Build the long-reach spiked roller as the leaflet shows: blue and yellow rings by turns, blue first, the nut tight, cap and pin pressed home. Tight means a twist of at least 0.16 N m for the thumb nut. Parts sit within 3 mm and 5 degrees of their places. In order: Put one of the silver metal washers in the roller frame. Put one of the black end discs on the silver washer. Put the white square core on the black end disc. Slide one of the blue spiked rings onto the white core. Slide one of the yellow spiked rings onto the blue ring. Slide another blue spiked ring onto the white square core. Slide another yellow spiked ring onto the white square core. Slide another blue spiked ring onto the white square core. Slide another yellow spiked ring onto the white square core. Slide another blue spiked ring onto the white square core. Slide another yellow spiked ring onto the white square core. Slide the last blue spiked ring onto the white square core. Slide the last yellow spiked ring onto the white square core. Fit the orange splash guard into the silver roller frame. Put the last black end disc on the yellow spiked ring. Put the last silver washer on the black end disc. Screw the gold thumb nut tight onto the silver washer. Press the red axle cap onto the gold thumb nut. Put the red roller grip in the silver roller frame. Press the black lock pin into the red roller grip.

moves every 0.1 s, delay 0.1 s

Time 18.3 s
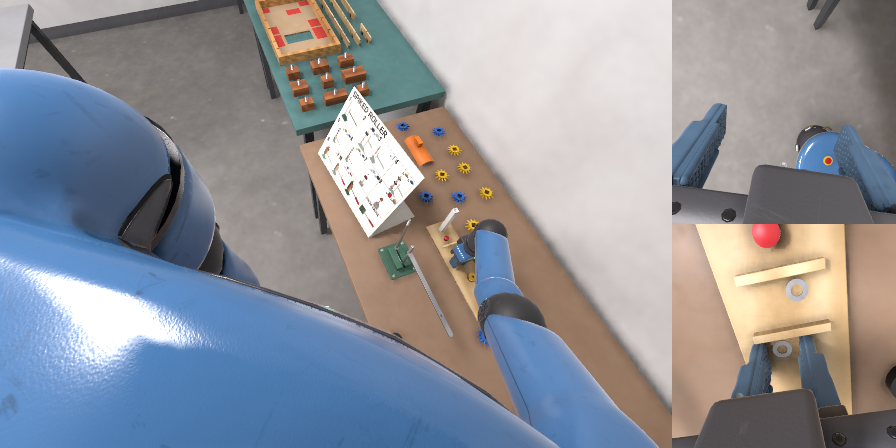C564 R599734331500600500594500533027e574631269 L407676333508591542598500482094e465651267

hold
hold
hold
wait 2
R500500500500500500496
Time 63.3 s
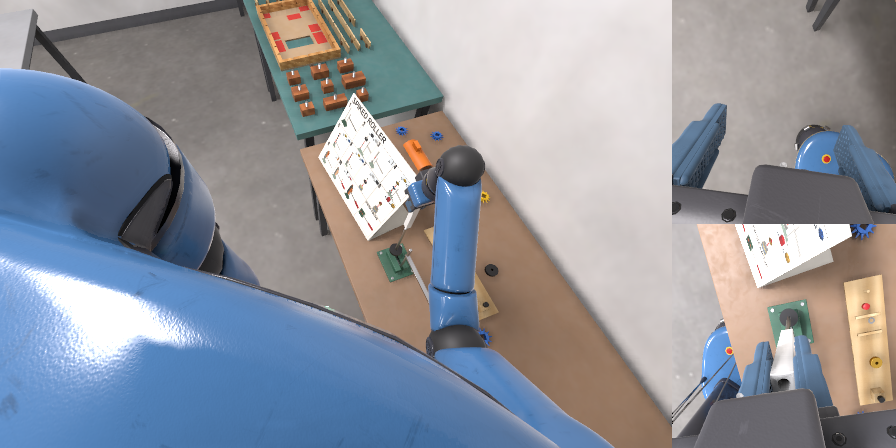C564 R547660342492597524595500532019e552641258 L407675333508591542598500482094e464651267

R500504499
R500504500
R500504500
R500503500
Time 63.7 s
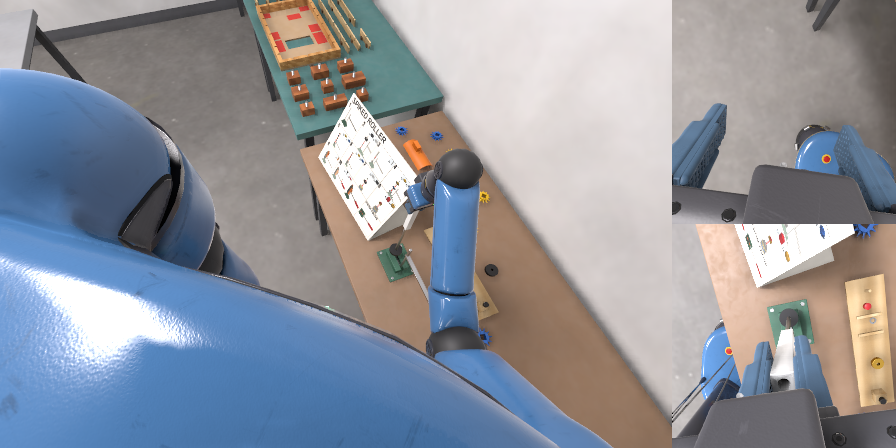C564 R547662342492597524595500532019e551642257 L407675333508591542598500482094e464651267

R500502500
hold
hold
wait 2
R500501500
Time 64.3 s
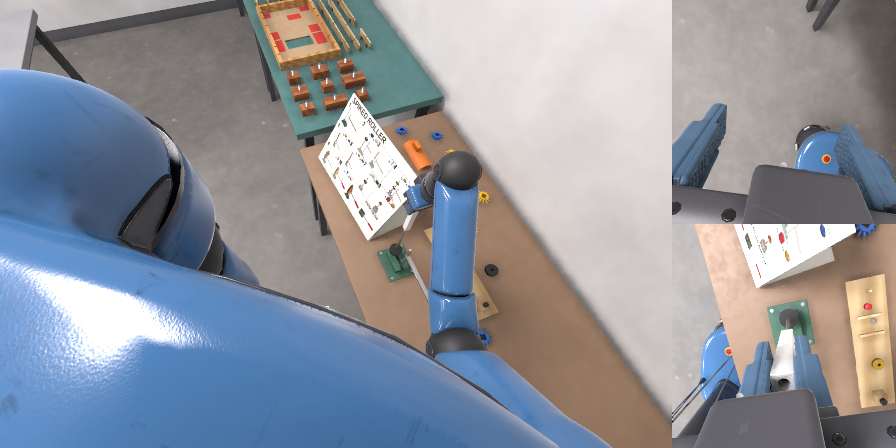C564 R547663342492597524595500532019e551642257 L407675333508591542598500482094e464651267

R500502499500500501500
R500502499
R500502500
R500502500
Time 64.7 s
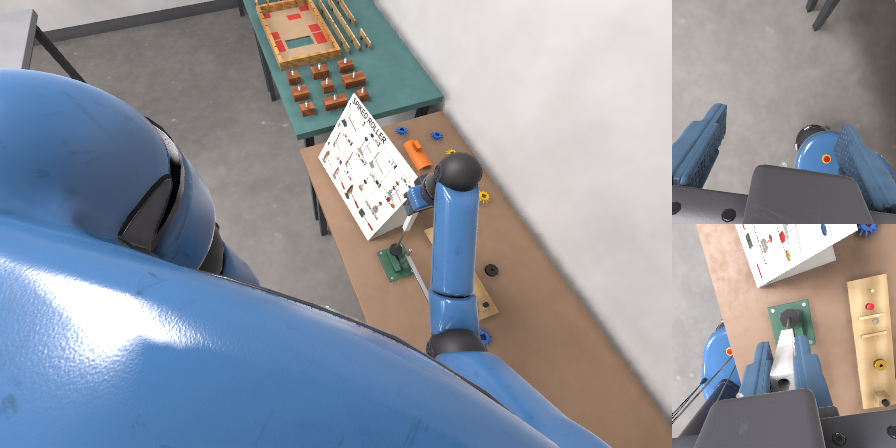C564 R547664342491597524595500532019e552642256 L407675333508591542598500482094e464651267

R500502500
R500503500
R500504500
R500504500
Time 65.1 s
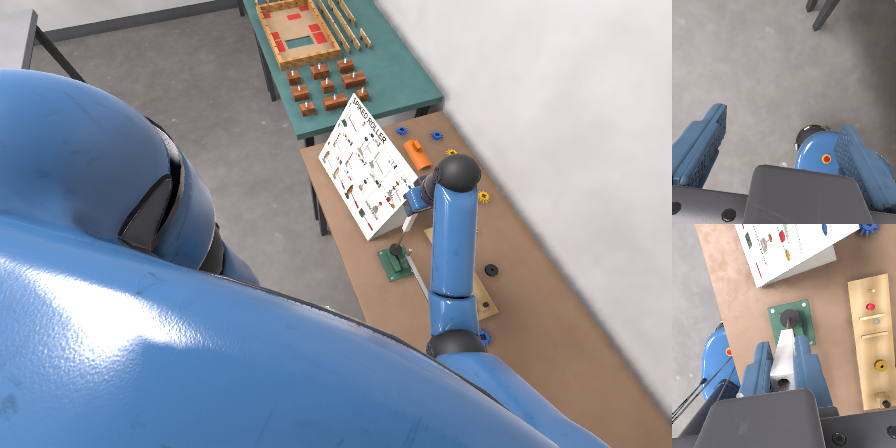C564 R547665342491597524595501532019e552642256 L407675333508591542598500482094e464651267

R500505499
R500505499
R500505500
R500505500
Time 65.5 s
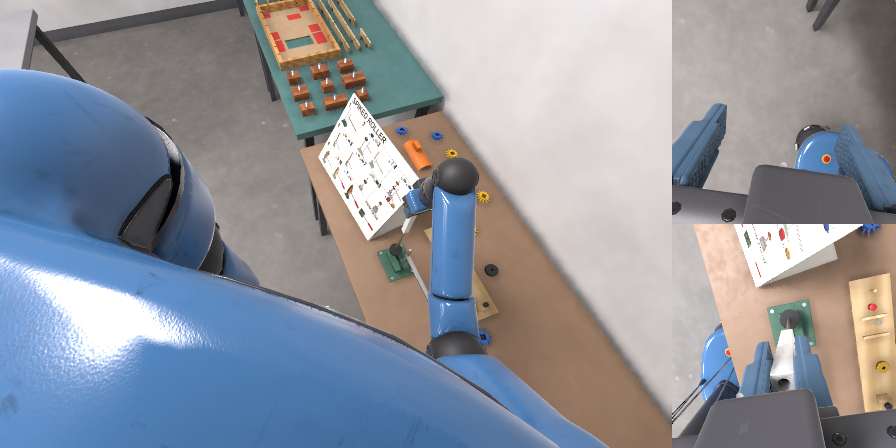C564 R547668342491597524595501532019e552643255 L407675333508591542598500482094e464651267

R500505500
R500505500
R500506500
R500506500
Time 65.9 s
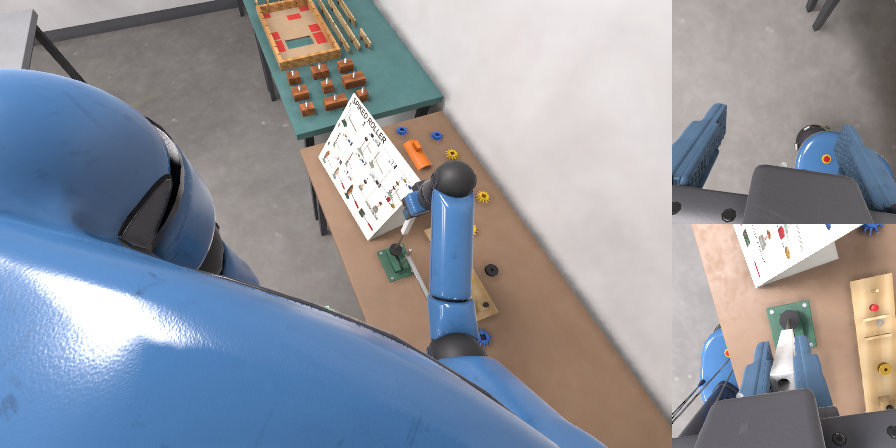C564 R547670342491597524595501532019e552643254 L407675333508591542598500482094e464651267

R500505500
R500504500
R500505500
R500505500
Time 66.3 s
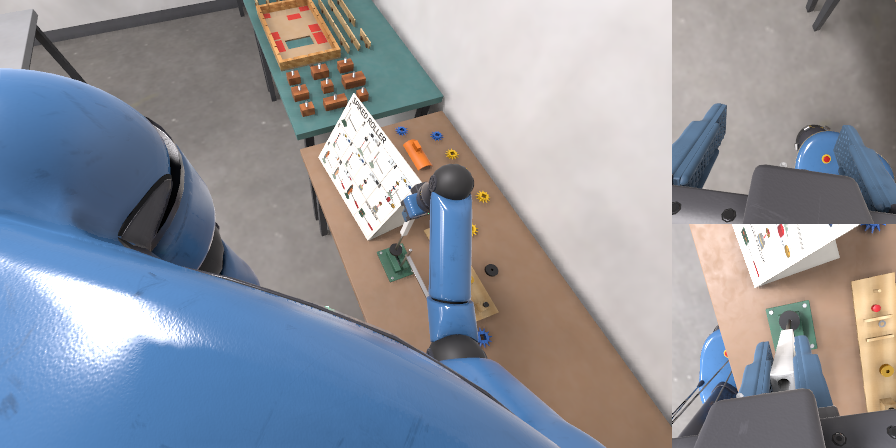C564 R547673342491597524595501532019e552644253 L407675333508591542598500482094e464651267

R500505499
R500505499
R500506500
R500505500
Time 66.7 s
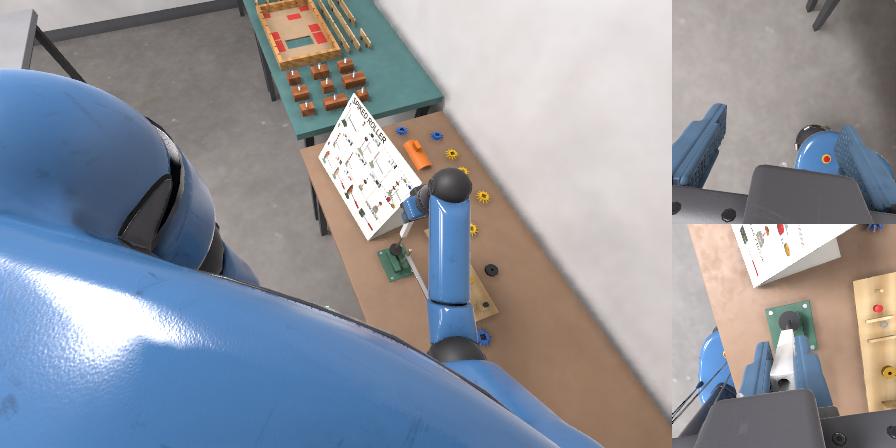C564 R547675342491597524595501532019e552644252 L407675333508591542598500482094e464651267

R500505499
R500505499
R500505500
R500505500
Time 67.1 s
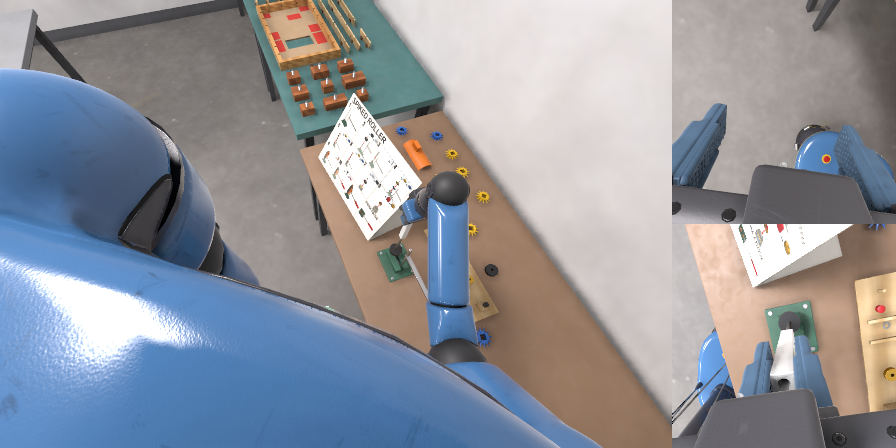C564 R547678342491597524595501532019e552644252 L407675333508591542598500482094e464651267

R500505500
R500505500
R500505500
R500505499
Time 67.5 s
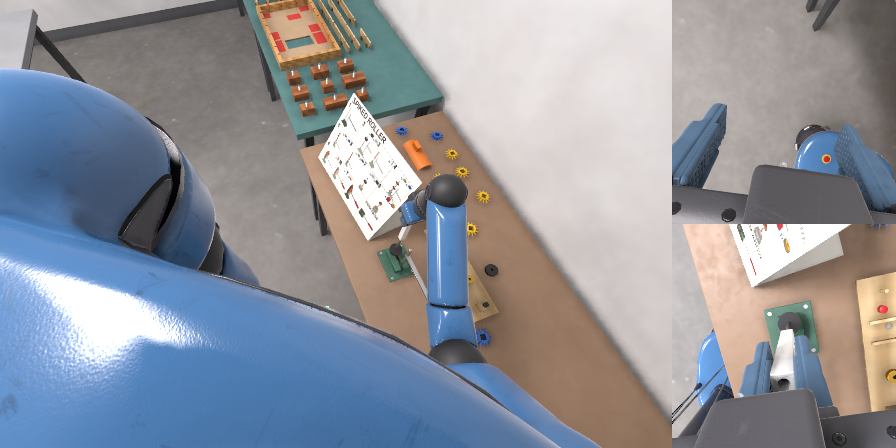C564 R547680342491597524595501532019e552645251 L407675333508591542598500482094e464651267

R500505499
R500506500
R500506500
R500505500
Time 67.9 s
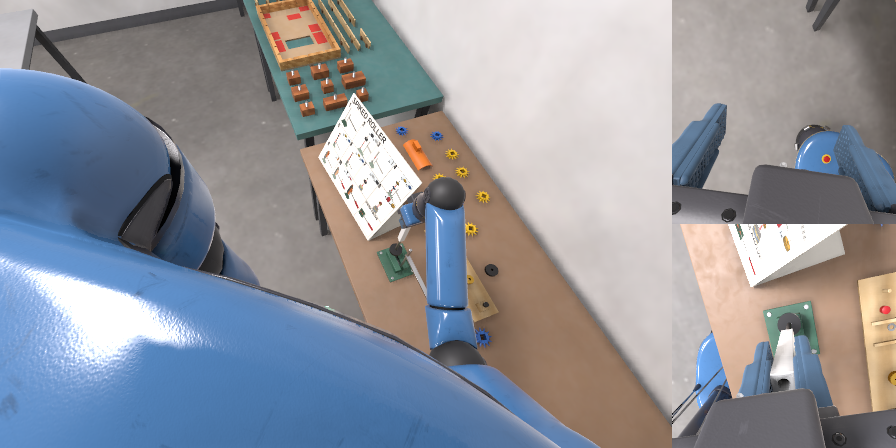C564 R547683342491597524595501532019e552645250 L407675333508591542598500482094e464651267

R500505500
R500505499
R500505499
R500506500
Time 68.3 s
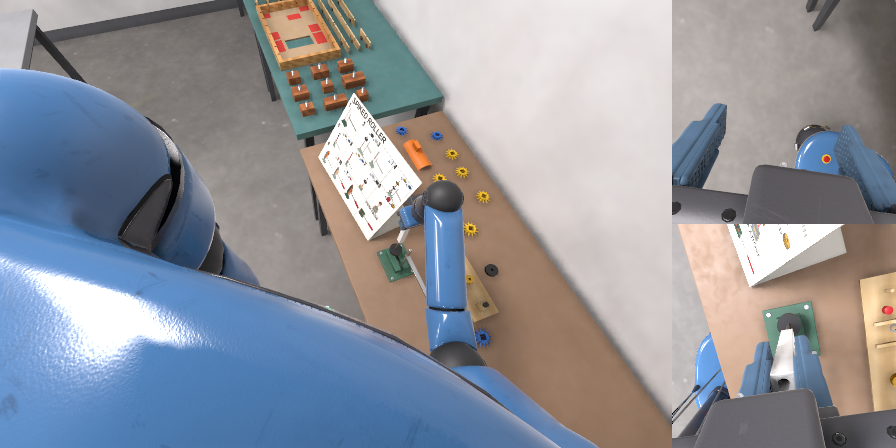C564 R547685342491597524595500532019e552645250 L407675333508591542598500482094e464651267

R500506500
R500505500
R500505500
R500505500
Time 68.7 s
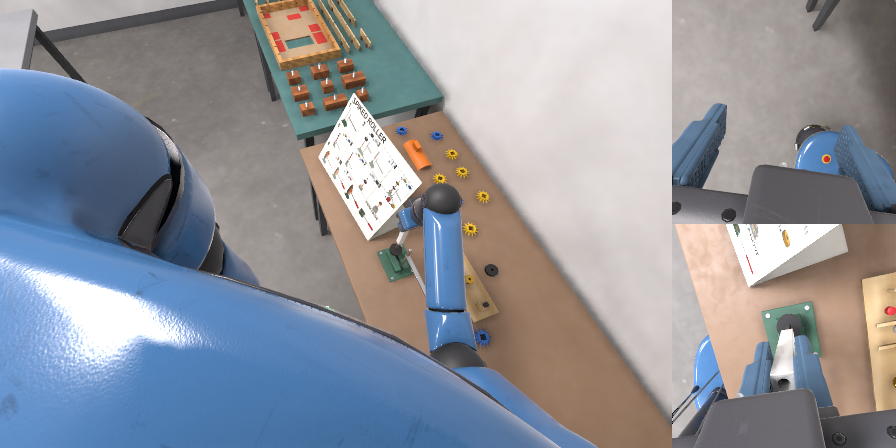C564 R547688342491597524595501532019e552645249 L407675333508591542598500482094e464651267

R500505500
R500505500
R500505500
R500505500
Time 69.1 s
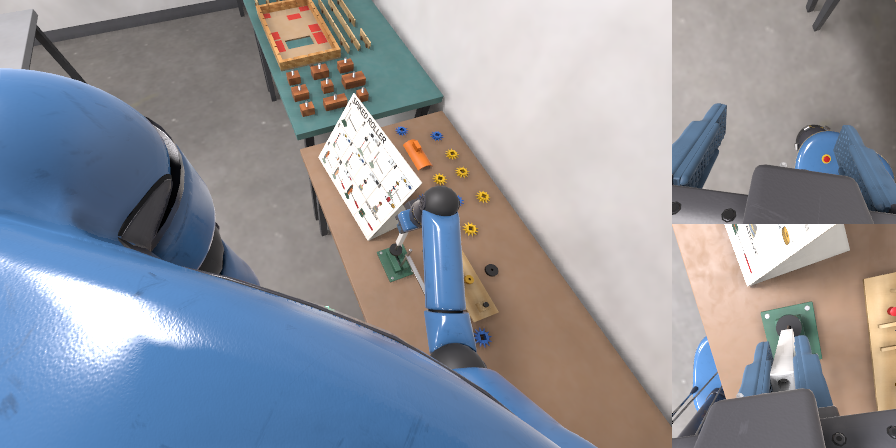C564 R547690342491597524595501532019e552645249 L407675333508591542598500482094e464651267

R500505500
R500505500
R500505500
R500505500
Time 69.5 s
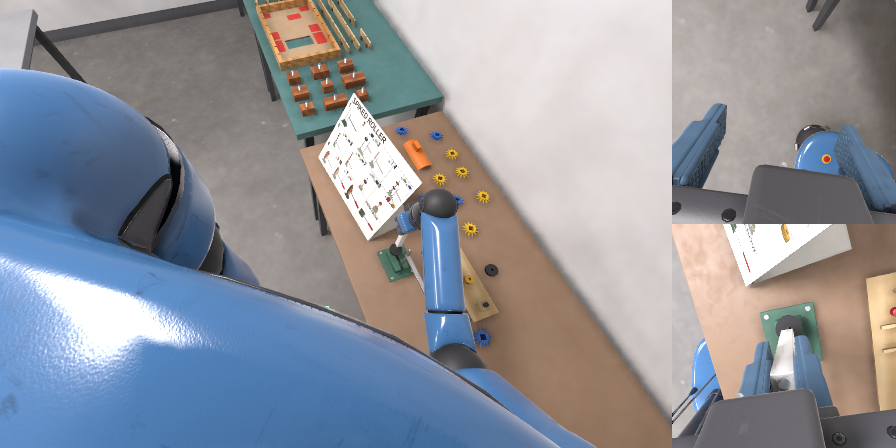C564 R547693342491597524595501532019e552646249 L407675333508591542598500482094e464651267

R500505500
R500505500
R500505500
R500505500
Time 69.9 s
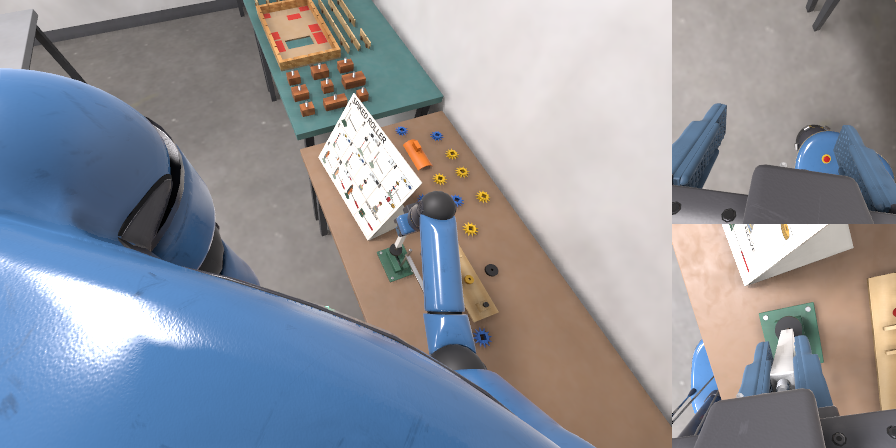C564 R547695342491597524595501532019e552646248 L407675333508591542598500482094e464651267

R500505500
R500505500
R500505500
R500506500
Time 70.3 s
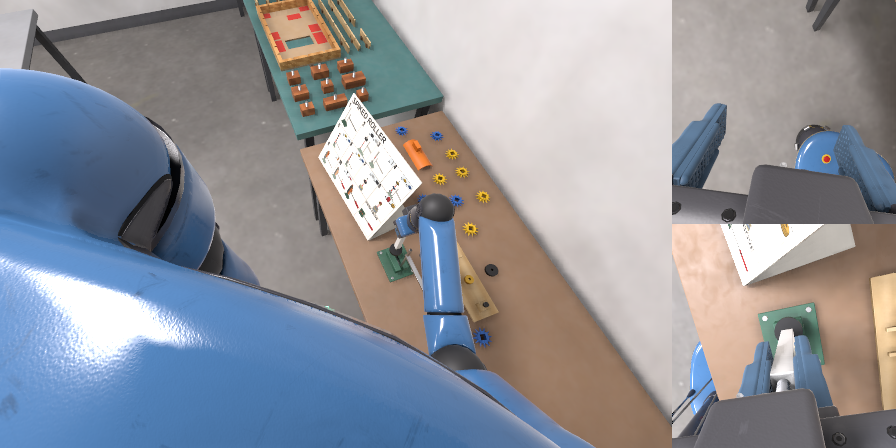C564 R547698342491597524595500532019e552646248 L407675333508591542598500482094e464651267

R500506500
R500505500
R500505500
R500505500
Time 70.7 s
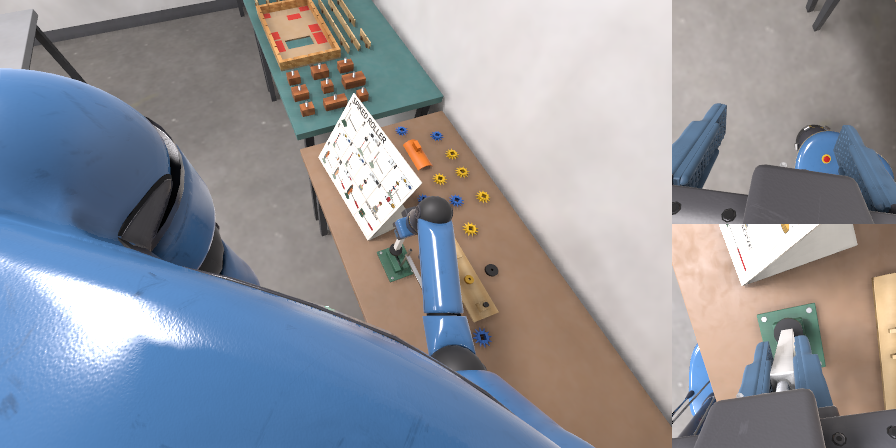C564 R547700342491597524595500532019e552646248 L407675333508591542598500482094e464651267

R500505500
R500504500
R500503500
R500503500
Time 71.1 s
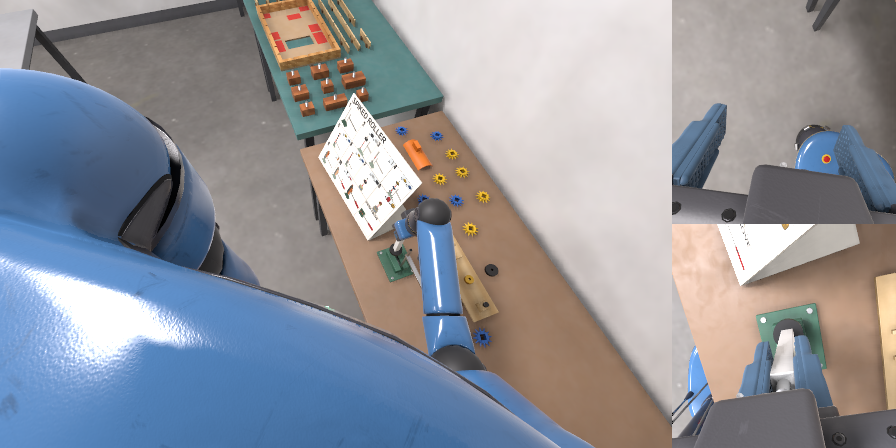C564 R547702342491597524595500532019e552646248 L407675333508591542598500482094e464651267

R500503500
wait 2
R500502500500500500521
R500501500
hold
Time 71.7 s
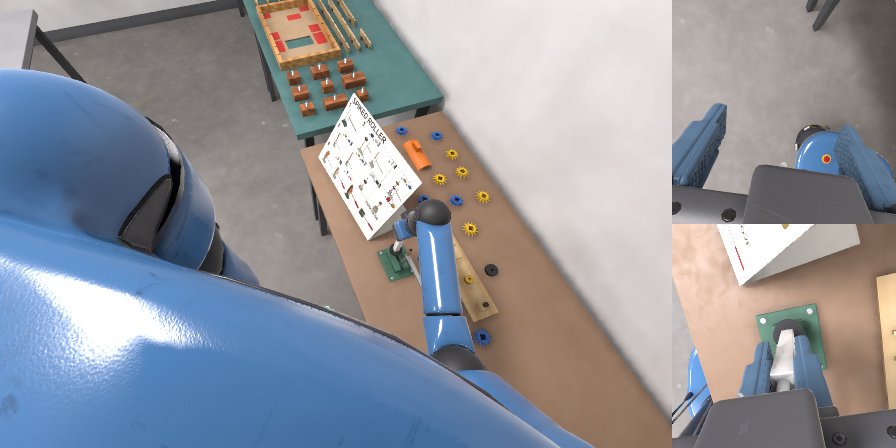C564 R547702342491597525595500532019e552646248 L407675333508591542598500482094e465651267

hold
hold
hold
hold
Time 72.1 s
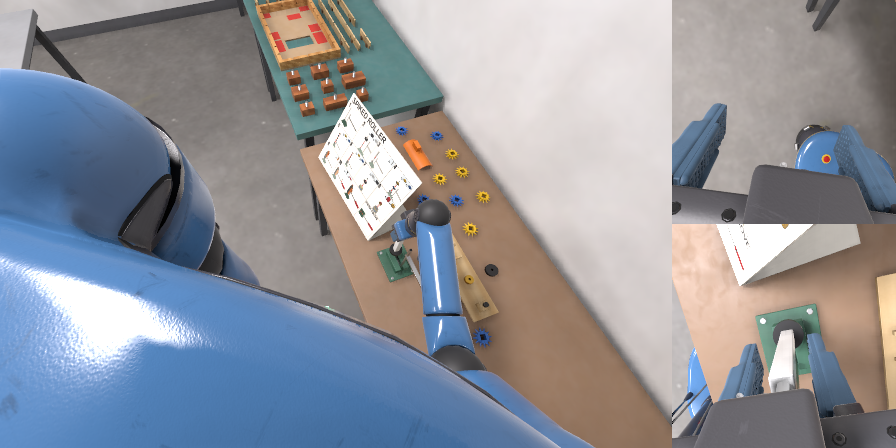C564 R547703342491597524595500532040e552646248 L407675333508591542598500482094e464651267

R503491493499500499500
R506482485498500499500
R508476478497500499500
R511474474497501499505
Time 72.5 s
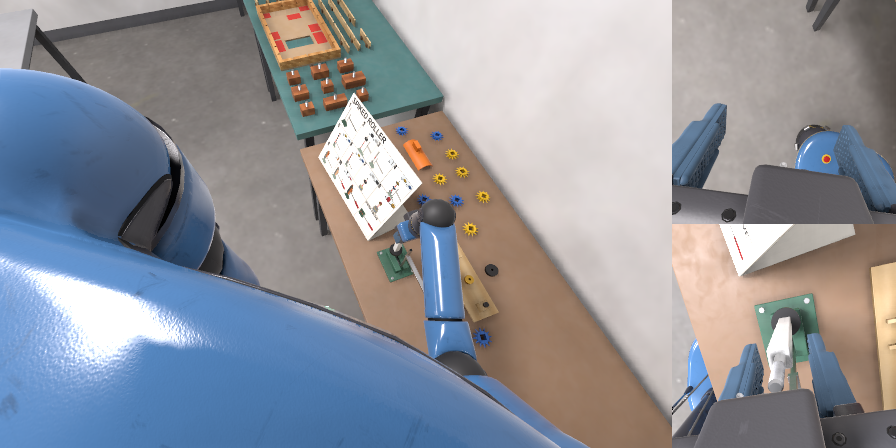C564 R550696336493597522595500532040e552647244 L407675333508591542598500482094e464651267

R518482472496503499500
R524492472496505499513
R529501472496507499500
R531506472496508499507
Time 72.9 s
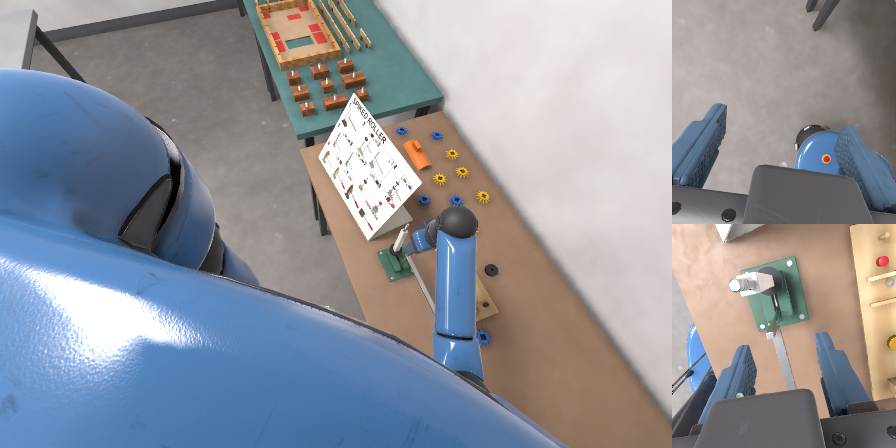C564 R560691324495598517597500524053e554649236 L407675333508591542598500482094e465651267

R531507472496508499500
R532507471496508499508
R532508471496508499500
R532508471496508499507
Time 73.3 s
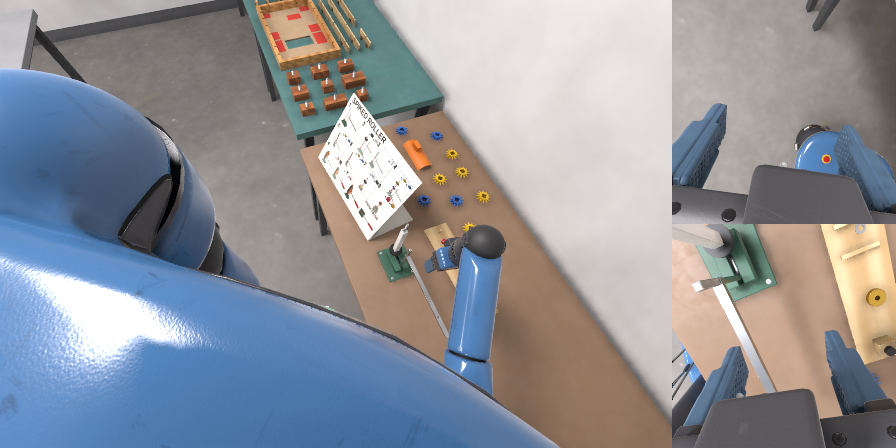C564 R574695311498599512599500512068e555651228 L407675333508591542598500482094e464651267

R532508472496507499500
R531510472496507499500
R529514472497507499500
R526518473497507500500
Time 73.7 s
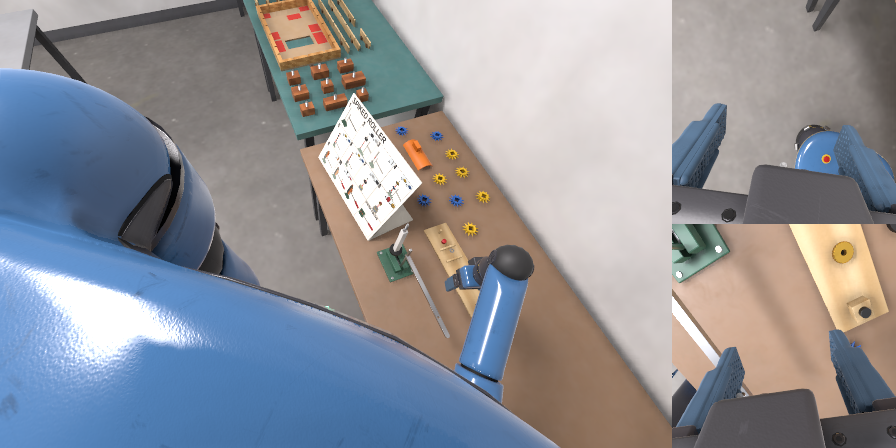C564 R588700299500600507600500501075e554651223 L407675333508591542598500482094e464651267

R525521474497506500500
R525522473498506500500
R525523474498506499500
R525523475498506499500
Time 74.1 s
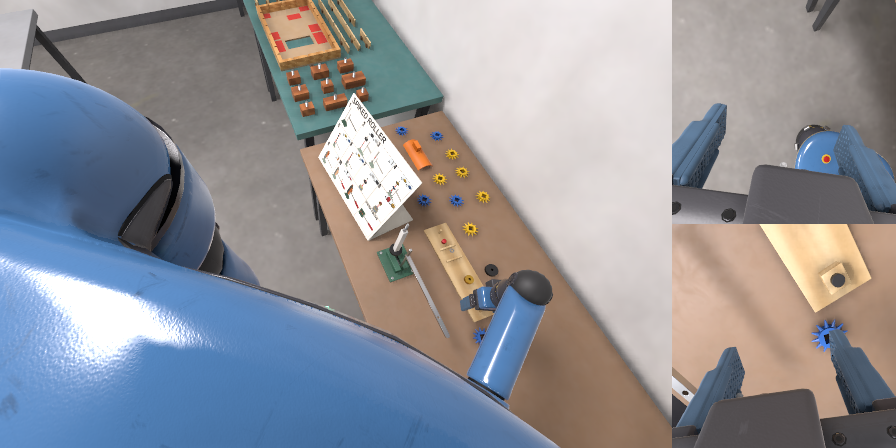C564 R599709287500600503600500492075e554652219 L407675333508591542598500482094e464651267

R524524475498506500500
R522525476497506500500
R518526480498504499500
R512525485499502499500
